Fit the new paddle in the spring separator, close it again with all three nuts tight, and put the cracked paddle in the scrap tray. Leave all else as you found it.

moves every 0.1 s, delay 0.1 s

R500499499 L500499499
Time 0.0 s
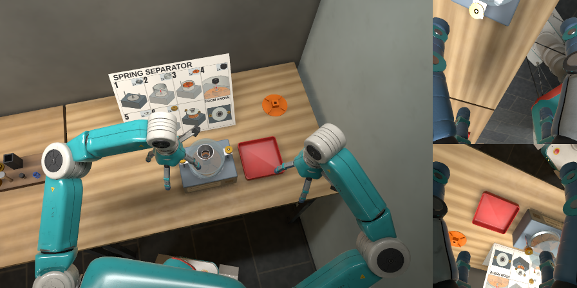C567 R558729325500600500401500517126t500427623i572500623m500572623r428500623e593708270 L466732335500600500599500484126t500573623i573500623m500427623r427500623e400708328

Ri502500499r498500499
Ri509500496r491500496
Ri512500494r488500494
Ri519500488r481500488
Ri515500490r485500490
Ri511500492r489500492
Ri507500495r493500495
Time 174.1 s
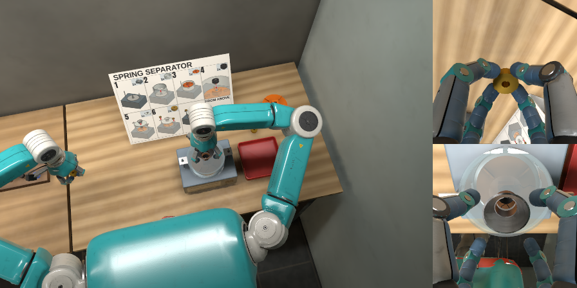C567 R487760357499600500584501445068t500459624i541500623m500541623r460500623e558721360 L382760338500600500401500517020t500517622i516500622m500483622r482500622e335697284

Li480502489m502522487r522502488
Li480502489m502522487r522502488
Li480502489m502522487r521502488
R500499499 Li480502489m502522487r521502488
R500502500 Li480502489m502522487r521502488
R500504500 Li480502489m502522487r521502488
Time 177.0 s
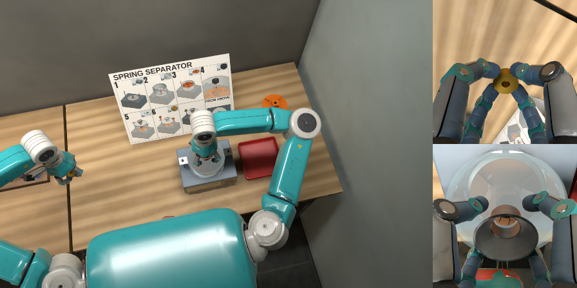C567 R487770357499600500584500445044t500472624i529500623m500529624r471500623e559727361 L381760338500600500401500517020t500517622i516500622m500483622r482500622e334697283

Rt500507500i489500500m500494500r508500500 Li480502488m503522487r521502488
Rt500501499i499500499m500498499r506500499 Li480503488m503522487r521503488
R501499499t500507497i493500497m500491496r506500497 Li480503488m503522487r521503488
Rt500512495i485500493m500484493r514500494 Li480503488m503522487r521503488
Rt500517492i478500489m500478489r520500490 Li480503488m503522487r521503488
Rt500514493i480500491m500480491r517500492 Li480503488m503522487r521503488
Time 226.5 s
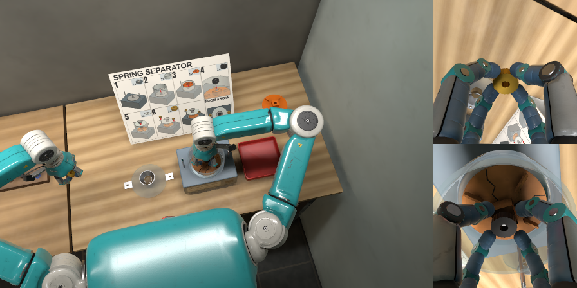C567 R488778357500600500415501448034t500476623i524500623m500524623r476500623e560721359 L381760338500600500401500517020t500517622i515500623m500483622r482500622e334697283

R500498499500515500500 Lt501484491i478500486m507523486
Lt501484491m507523486
Lt501484491i478500487m507523487
Lt501484491i480500489m507523487
Rt500505500i495500500m500495500r505500500 Lt501484491m507523487
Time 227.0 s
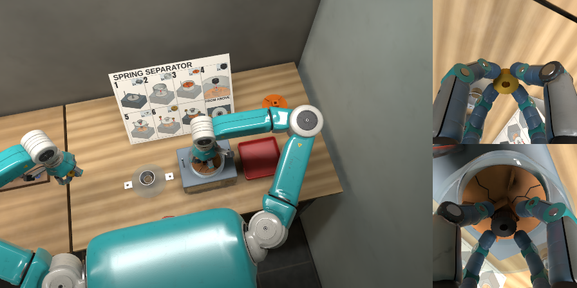C567 R488778357500600500409501459034t500476623i524500623m500524623r476500623e560720359 L381760338500600500401500517020t500517622i515500622m500483622r481500622e334697283

R501500500m500491500 Lt501484491i479500488m507523487
Rt500505500i495500500m500496501r505500500 Lt501484491i478500487m507523487
Rt500505500i495500500m500496500r505500500 Lt501484491m507523487
R500499500t500499500i495500500m500501500r505500500 Lt501483491m507523487
Rt500505498i493500497m500491496r508500497 Lt501483491m507523487
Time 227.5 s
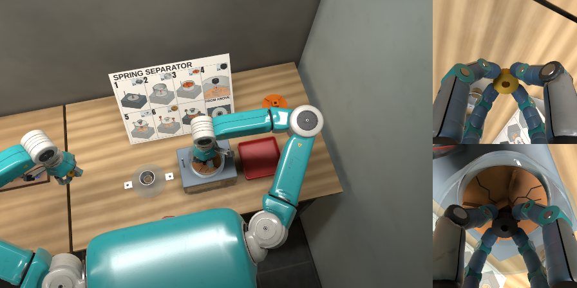C567 R488778357500600500409500459025t500481624i519500624m500519624r481500624e560721359 L381760338500600500401500517020t500517622i515500622m500483622r482500622e334697283

Rt500511494i484500491m500482491r516500491 Lt501484491m507523487
R500499499500498500500t500517491i476500485m500474485r524500485 Lt501484491m507523487
R500499499500491500500m500476486r522500486 Lt501484491m507523487
R500498499500482500500i478500487 Lt501484491m507523487
R500498499500472500500 Lt501484491m507523487
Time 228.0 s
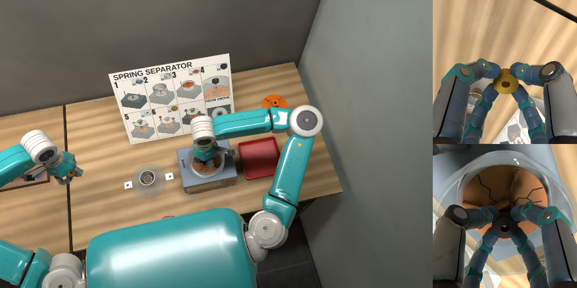C567 R488778357501600500415501447021t500483622i517500622m500517622r483500622e560721360 L381760338500600500401500517020t500517622i515500622m500483622r482500622e334697283

R500498499501463500500 Lt501484491m507523487
R500498499501456501500 Lt501484491m507523487
R500498499500451500500 Lt501484491m507523487
R500498499500449500500e499504501 Lt501484491m507523487
R500498499500449500500 Lt501484491m507523487
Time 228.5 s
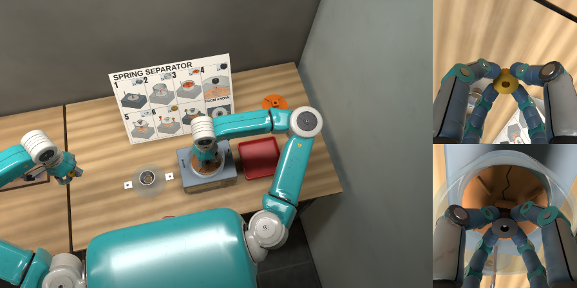C567 R488778357500600500480500402021t500483622i517500622m500517622r483500622e560724360 L381760338500600500401500517020t500517622i515500622m500483622r482500622e334697283

R500498499500449500500 Lt501483491m507523487
R500498499500448500500 Lt501483491m507523487
R500498499500448500500 Lt501484491m507523487
R500498499500448500500 Lt501484491m507523487
R500498499500449500500e502501500 Lt501484490m507523486
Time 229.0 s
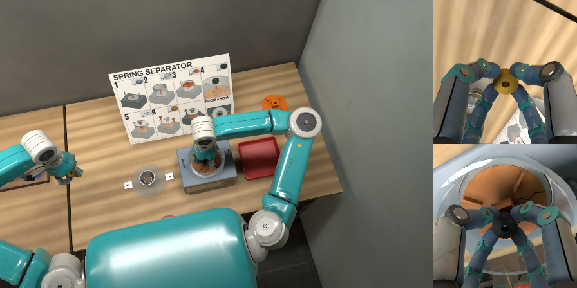C567 R488778357500600500569500427021t500483622i517500622m500517622r483500622e560727361 L381760338500600500401500517020t500517622i515500622m500483622r482500622e334696284

R500498499500449500500 Lt501483491m507523487
R500498499500449500500 Lt501484491m507523487
R500498499500449501500 Lt501484491m507523486
R500498499500449501500 Lt501484491m507523486
R500498500500448500500 Lt501484491m507523486
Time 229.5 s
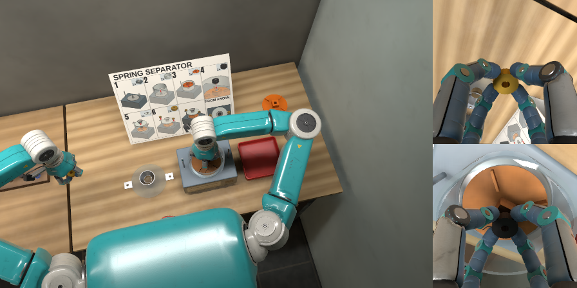C567 R488778357499600500599501513021t500483622i517500622m500517622r483500622e560729361 L381760338500600500401500517020t500517622i515500622m500483622r482500622e334697283

R500498499500448500500 Lt501484491m507523487
R500498499500448500500 Lt501484491m507523487
R500498499500448500500 Lt501484491m507523487
R500498499500449500500e500500500 Lt501484491m507523487
R500498499500449500500 Lt501484491m507523487
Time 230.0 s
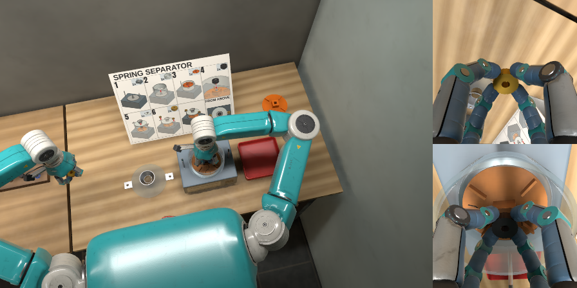C567 R488778357500600499546501589021t500483622i517500622m500517622r483500622e560732361 L381760338500600500401500517020t500517622i515500622m500483622r482500622e334696284

R500498499500449500500 Lt501484491m507523487
R500498499500448500500 Lt501484491m507523487
R500498499500449500500 Lt501484491m507523487
R500498499500449500500 Lt501484491m507523487
R500499499500449500500 Lt501484491m507523487
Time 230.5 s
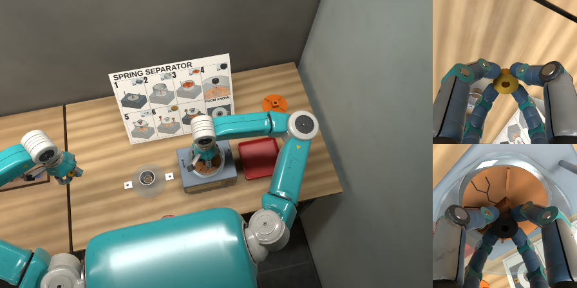C567 R488778357500600499464501593021t500483622i517500622m500517622r483500622e559733361 L381760338500600500401500517020t500517622i515500622m500483622r482500622e334696284

R500498499500448500500 Lt501484491m507523487
R500498499500451500500 Lt501484491m507523487
R500497499500460500500 Lt501484491m506523487
R500497499500472500500 Lt501484491m506523487
R500497499501485500500 Lt501484491m506523487
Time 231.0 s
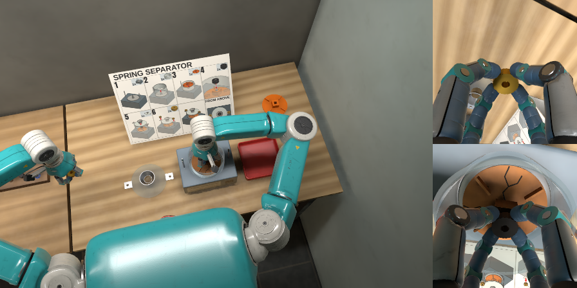C567 R488778357501600499405501531021t500483622i517500622m500517622r483500622e559736362 L381760338500600500401500517020t500517622i515500622m500483622r482500622e334696284

Lt501484491m506523487
Rm501477487r521500488 Lt501484490m506523486
Lt501484490m506523486
Lt501484491m506523486
Lt501484491m506523486
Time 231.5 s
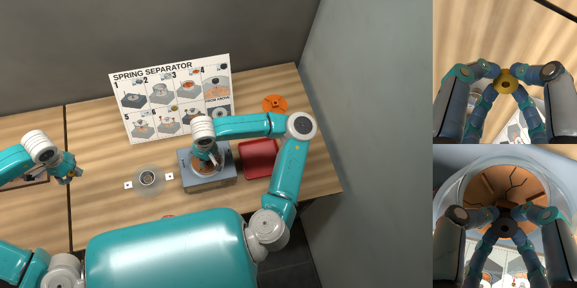C567 R488778357501600500404501527021t500483622i517500622m500517622r483500622e559736362 L381760338500600500401500517020t500516622i515500622m500483622r482500622e334696284

Rm501477487 Lt501484491i478500486m506523486
Rm501477487 Lt501484491m506523486
R500499499m501477487 Lt501484491m506523486
Rm501477487 Lt501484491i479500488m506523486
Rm501477487 Lt501484491m506523486
R500498499m501477487 Lt501484491m506523486
Rt500512494i483500491m501482491r516500492 Lt501484491i479500487m506523486
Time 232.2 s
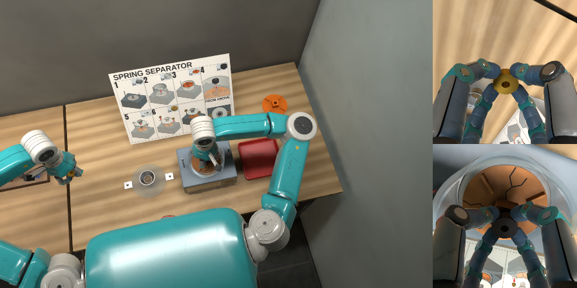C567 R488778357501600500404500527021t500482622i517500623m500517623r482500623e559736362 L381760338500600500401500517020t500516622i515500622m500483622r481500622e334696284

Rt500504498i494500497m500494497r506500497 Lt501484491m506523486
Rt500499500i501500500m500501500r499500500 Lt501484491m506523486
Rt500498500i502500500m500502500r498500500 Lt501484491m506523486
Rt500497500i503500500m500503500r497500500 Lt501484491m506523486
Rt500497500i503500500m500503500r497500500 Lt501484491m506523486
Rt500497500 Lt501484491m506523486
Ri503500500m500503500r497500500 Lt501484491m506523486
Rt500498500m500503500 Lt501484491m506523486
Ri502500500 Lt501484491m506523486
Rr499500500 Lt501484491m506523486
Lt501484491m506523486
R500499499500502500500 Lt501484491m506523486
R500498499500512500500 Lt501484491m506523486
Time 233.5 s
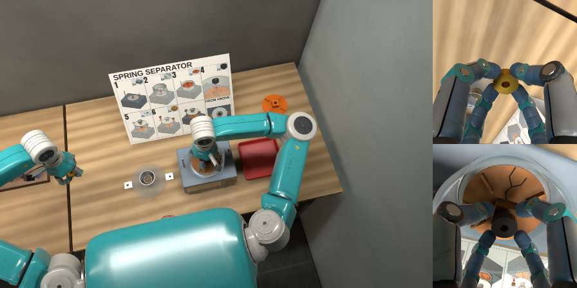C567 R488778357501600500404500527034t500476623i524500623m500524623r476500623e559736362 L381760338500600500401500517020t500516622i515500622m500483622r481500622e334696284

R500497499500524500500 Lt501484492m506523486
R501497499500537500500 Lt501484492m506523486
R501499499500548500500 Lt501484491m506523486
R501499500500552500500 Lt501484491m506523486
R501499500500553500500 Lt501484491m506523486
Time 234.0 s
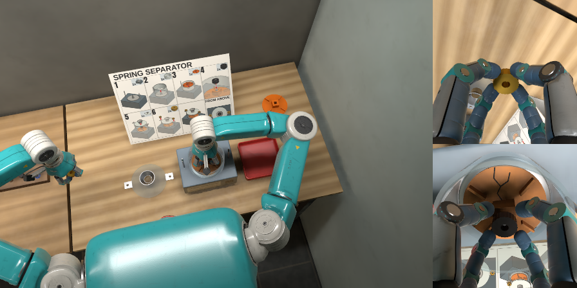C567 R488778357501600500438501578034t500476623i524500623m500524623r476500623e559735362 L381760338500600500401500517020t500517622i515500622m500483622r481500622e334696284

R500499500500554500500 Lt501484491m506523486
R500499499500554500500 Lt501484491m506523486
R500498499500554500500e503492499 Lt501484491m506523486
R501498499500553500500 Lt501484491m506523486
R501498499500553500500 Lt501484491m506523486
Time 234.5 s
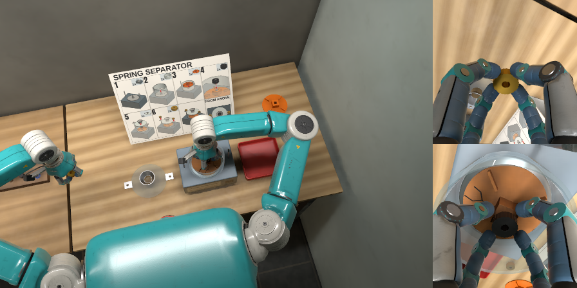C567 R488778357500600499522501597034t500476623i524500623m500524623r476500623e559733361 L381760338500600500401500517020t500517622i515500622m500483622r481500622e334696284

R500499499500554500500 Lt501484491m506523486
R500499499501554500500 Lt501484491m506523486
R500499499501554500500 Lt501484491m506523486
R500498499500554500500 Lt501484491m506523486
R500498500500553500500 Lt501484491m506523486
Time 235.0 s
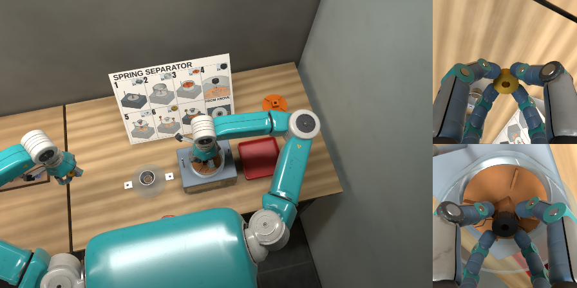C567 R488778357500600500597500525034t500476623i524500623m500524623r476500623e560730361 L381760338500600500401500517020t500517622i515500622m500483622r481500622e334696284

R500499500500553500500 Lt501484491m506523486
R500499499500553500500 Lt501484491m506523486
R500499499500553500500e501491498 Lt501484491m506523486
R500499499501554500500 Lt501484491m506523486
R500498499501554500500 Lt501484491m506523486
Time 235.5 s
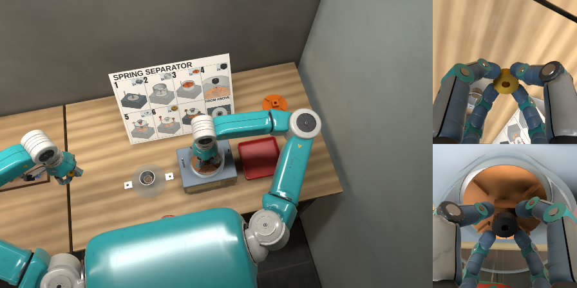C567 R488777357499600500574500433034t500476623i524500623m500524623r476500623e560727361 L381760338500600500401500517020t500517622i515500622m500483622r481500622e334695284

R501499499500554500500 Lt501484491m506523486
R500499499500554500500 Lt501484491m506523486
R500499499500554500500 Lt501484491m506523486
R499499499500553500500 Lt501484491m506523486
R500499500500554500500 Lt501484491m506523486
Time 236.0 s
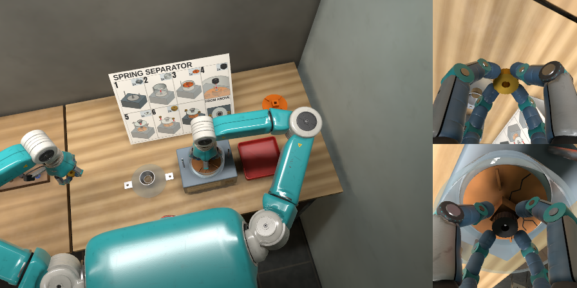C567 R488778357500600501494501400034t500476623i524500623m500524623r476500623e560725360 L381760338500600500401500517020t500517622i515500622m500483622r481500622e334695284

R500499499500553500500 Lt501484491m506523487
R501498499500552500500e502491498 Lt501484491m506523487
R501498499500543500500 Lt501484491m506523487
R500499499500532500500 Lt501484491m506523486
R500499499500517500500 Lt501484491m506523486
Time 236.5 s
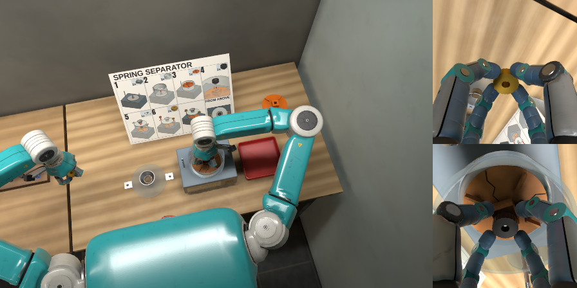C567 R488778357501600501416501445034t500476623i524500623m500524623r476500623e560722360 L381761338500600500401500517020t500517622i515500622m500483622r481500622e334696284

R500499499500506500500 Lt501484491m506523487
Lt501484491m506523487
Lt501484491m506523487
Rt500503500i497500500m500496500r504500500 Lt501484491i478500487m506523487
Rt500509500i496500500 Lt501484491m506523487
Rt500504500i496500500m500496500r505500500 Lt501484491m506523487
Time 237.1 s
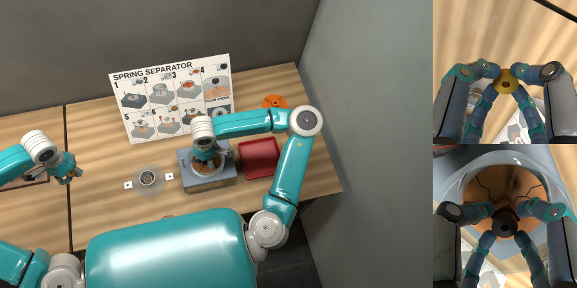C567 R488778357501600500409501459031t500478623i523500623m500523623r478500623e560722360 L381760338500600500401500517020t500517622i515500622m500483622r481500622e334696284

Rt500504500i496500500m500495500r505500500 Lt501484491i479500487m506523487
Rt500499500i496500500m500495500r505500500 Lt501484491m506523487
Ri496500500m500495500r501500500 Lt501484491m506523487
Rt500504498i496500498m500495498r505500498 Lt501483491i478500487m506523487
Rt500511495i487500493m500487493r514500493 Lt501483491m506523487
Rt500513494i483500491m500483490r518500490 Lt501484491m506523487
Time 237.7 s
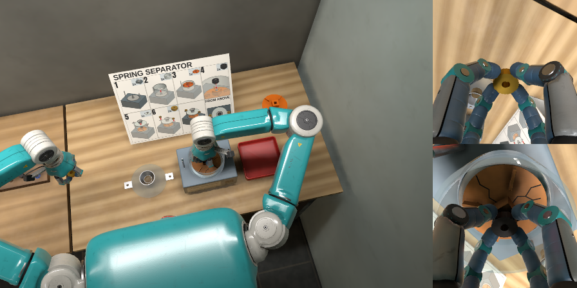C567 R488778357501600500409501459023t500482623i518500623m500518623r482500623e560722360 L381760338500600500401500517020t500517622i515500622m500483622r481500622e334696284

Lt501484491i479500487m506523486
Lt501484491m506523486
Rm500484492r516500492 Lt501484491m506523487
Lt501484491i478500487m506523487
Lt501484491m506523487
Lt501484491m506523487
R500498499500498500500 Lt501484490i479500487m506523486
R501498499500492500500 Lt501484490m506523486
R501498499500484500500 Lt501484491m506523486
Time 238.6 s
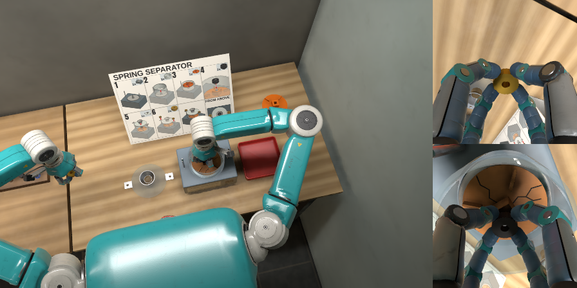C567 R488778357501600500410501457021t500482622i518500622m500517622r483500622e560722360 L381760338500600500401500517020t500517622i515500622m500483622r481500622e334696284

R500498499500474500500 Lt501484491i478500487m506523486
R500498499500466500500t500512495i484501492m500483491r517501491 Lt501484491m506523486
R500498499500458501500t500511495m500484492r516501492 Lt501484491m506523486
R500498499500452500500i485501492r516501492 Lt501484491i479500487m506523486
R500498499500449500500r516501492 Lt501484491m506523486
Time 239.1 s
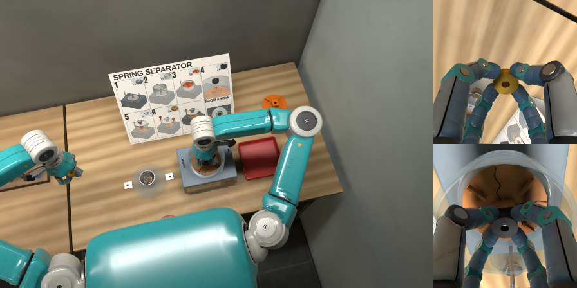C567 R488778357500600500450500413021t500483623i517500622m500517623r483500622e560725360 L381760338500600500401500517020t500517622i515500622m500483622r481500622e334696284

R500498499500449500500 Lt501484491m506523486
R500498499500449501500 Lt501484491i478500487m506523486
R500498499500449501500e500503500 Lt501484491m506523486
R500498499500449500500 Lt501484491m506523486
R500498499501449500500 Lt501484491m506523486
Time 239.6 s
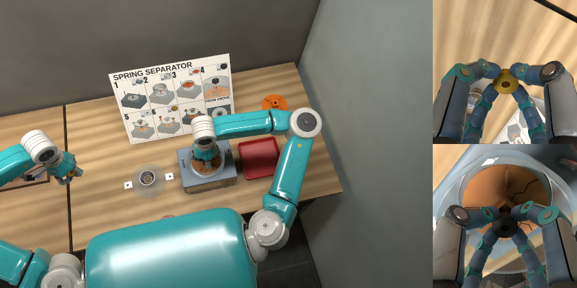C567 R488778357499600500542500409021t500483623i518500622m500517623r483500622e560727361 L381760338500600500401500517020t500517622i515500622m500483622r481500622e334696284

R500498499500448500500i485501493r516501492 Lt501484491m506523486
R500498499500448500500i485501493r516501492 Lt501484491m506523486
R500498499500449500500i485501492r516501492 Lt501484491m506523486
R500498499500449500500i485501492r516501492 Lt501484491m506523486
R500498499500449500500i485502492r516502492e501500500 Lt501484491m506523486
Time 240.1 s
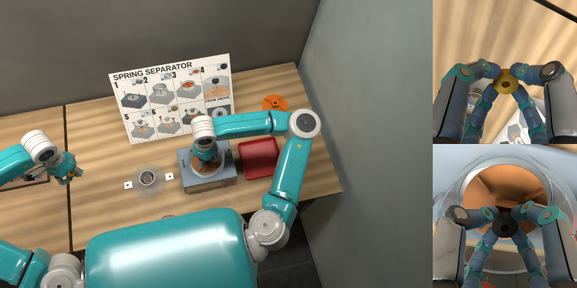C567 R488778357500600500598500481021t500483623i518500622m500517623r483500622e560730361 L381760338500600500401500517020t500517622i515500622m500483622r481500622e334696284

R500498499500448500500i485502492r516502492 Lt501484491m506523486
R500498499500449500500i485502493r516502492 Lt501484491m506523486
R500499499500449500500t500513493i483502491m500482490r518502490 Lt501484491m506523486
R500499499500448500500t500515492i480502490m500480489r521502489 Lt501484491m506523486
R500499499500448500500t500516491i478502488m500477487r523502487 Lt501484491m506523486
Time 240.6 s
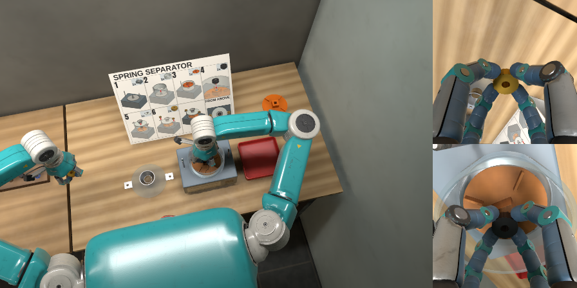C567 R488777357500600500572500569021t500483622i517500622m500517623r483500622e559732361 L381761338500600500401500517020t500517622i515500622m500483622r481500622e334695284

R500499499500449500500i478502488r523502487 Lt501484492m506523486
R500499499500449500500i478502488r522502487 Lt501484492m506523486
R501498499500449500500i479502488r522502487 Lt501484491m506523486
R501498499500448500500i479502488r522502487 Lt501484491m506523487
R500499499500448500500i479502488r522502487 Lt501484491m506523487
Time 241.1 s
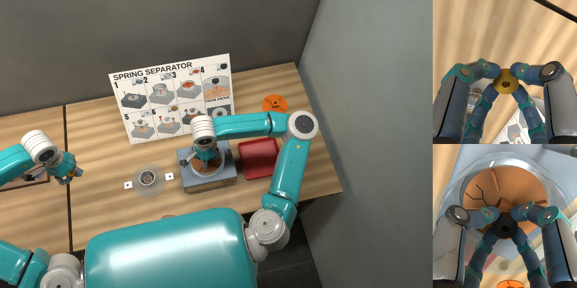C567 R488777357500600500486500599021t500483622i517500622m500517622r483500622e559734361 L381760338500600500401500517020t500517622i515500622m500483622r481500622e334695284

R500499499500449500500i479502488r522502487 Lt501484491m506523487
R500498499500449500500i479502488r522502487 Lt501484491m506523487
R500498499500450500500i479502488r522502487 Lt501484491m506523487
R500498499500458500500i479503488r522503487 Lt501484491m506523487
R500497499500469500500i479503488r522503487 Lt501484491m506523487
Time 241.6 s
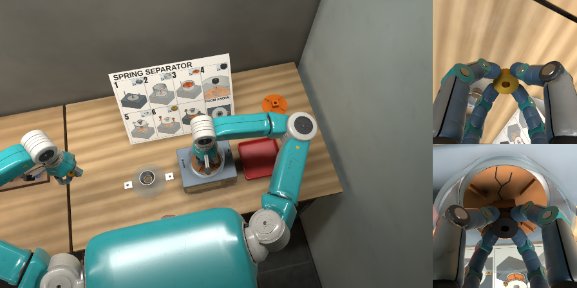C567 R488777357500600500412500547021t500483622i517500622m500517622r483500622e559736362 L381760338500600500401500517020t500517622i515500622m500483622r481500622e334695284

R501497499500483500500t500513493i482503491m501481490r519503490 Lt501484491m506523487
Rt500511495i485503493m501484492r516503493 Lt501484491m506523487
Ri485503493r516503493 Lt501484491m506523487
Ri485503493r516503492 Lt501484491m506523487
Ri485503492r516503491 Lt501484491m506523487
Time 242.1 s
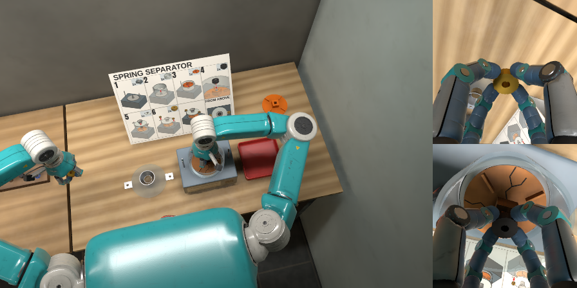C567 R488777357500600500404500527021t500483623i517500622m500517623r483500623e559736362 L381760338500600500401500517020t500517622i515500622m500483622r481500622e334695284

Ri485503492r516503491 Lt501484491m506523487
Ri485503492r516503491 Lt501484491m506523487
Ri485503493r516503492 Lt501484491m506523487
R500498499i485503492r516503492 Lt501484491m506523487
R500496499i485503492r516503492 Lt501484491m506523487
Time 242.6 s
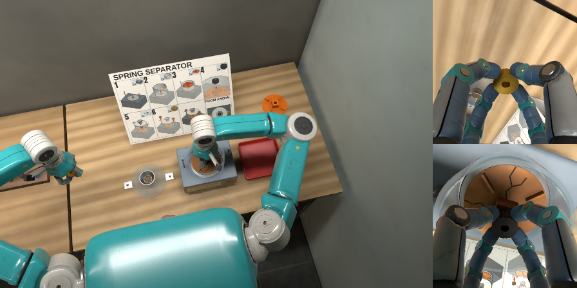C567 R488777357500600500404500527021t500483623i517500622m500517623r483500623e559736362 L381760338500600500401500517020t500517622i515500622m500483622r481500622e334695284

R500494500i485503492r516503492 Lt501484491m506523487
R500492500i485503492r516503492 Lt501484491m505523487
R500492500i485503492r516503492 Lt501484491m505523487
R500493499i485503492r516503492 Lt501484491m505523487
R500493499i485503492r516503492 Lt501484491m505523487
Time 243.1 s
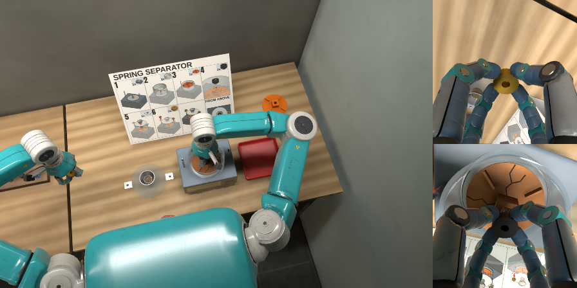C567 R488774357501600500404501527021t500483623i517500622m500517623r483500623e558735362 L381760338500600500401500517020t500517622i515500622m500483622r481500622e334695284

R500492499i485503492r516503492 Lt501484491m505523487
R499492499i485503492r516503492 Lt501484491m505523487
R499493499i485504492r516504492 Lt501484491m505523487
R500494499i485504493r516504492 Lt501484491m505523487
R501493499i485504493m501483491r516504492 Lt501484491m505523487
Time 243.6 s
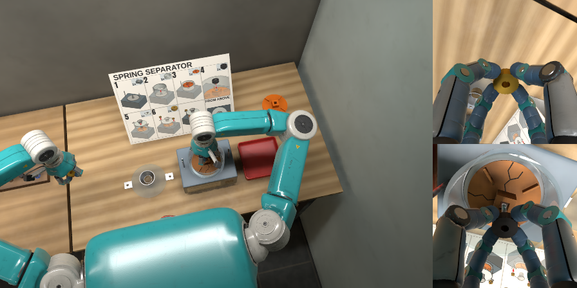C567 R488771357500600500404500527021t500483623i517500622m500517623r483500623e558733362 L381760338500600500401500517020t500517622i515500622m500483622r481500622e334695284

Ri485504493m501483491r516504492 Lt501484491m505523487
Ri485504492m501483491r516504492 Lt501484491m505523487
Ri485504492m501483491r516504492 Lt501484491m505523487
Ri485504492m501483491r516504492 Lt501484491m505523487
R500498499i485504493m501483491r516504492 Lt501484491m505523487e500506499
R500495499i485504493m501483491r516504492 Lt501484491m505523487
